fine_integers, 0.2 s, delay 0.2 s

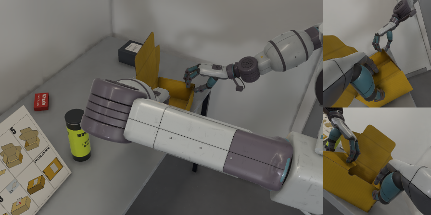R 619 -404 903, 52 10 -85, 83 17 53, 25, tips 22 38 152, 30 77 154, 5 89 154. L 663 -187 893, 6 -27 -96, -20 94 -28, 65, tips 22 -15 153, 29 -99 155, 6 -102 155. Base. Camera 204 752 1810, 33 -69 -65, -88 -47 4
61872,-40357,90341,17155,21054,5955,2510,2165,3773,15205,2988,7742,15389,542,8903,15383,66260,-18745,89297,-3158,30672,-4349,6507,2250,-1523,15337,2940,-9950,15487,605,-10190,15460,0,0,0

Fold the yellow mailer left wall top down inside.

61890,-40423,89410,17328,21246,5880,2268,2162,3813,15195,2990,7781,15389,580,8371,15443,66706,-18496,88072,-3261,30828,-3596,4397,2174,-2235,15241,2946,-9506,15390,608,-9718,15412,-14,4,1
